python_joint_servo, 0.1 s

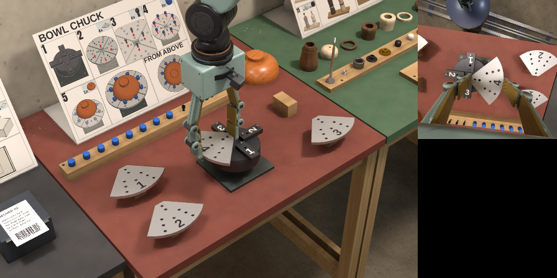R joints -37 36 117 0 27 28, 566 406 122, 0 0 -100, -17 99 0, 95. Torso joints 155. Camera -531 977 1192, 67 -34 -65, -47 -88 -3
arm.servo_j([-0.649, 0.633, 2.042, -0.001, 0.466, 0.482])
arm.gripper.move(0.095)
torso.move(0.155)

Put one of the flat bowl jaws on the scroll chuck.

arm.servo_j([-0.649, 0.635, 2.042, -0.002, 0.465, 0.482])
arm.gripper.move(0.086)
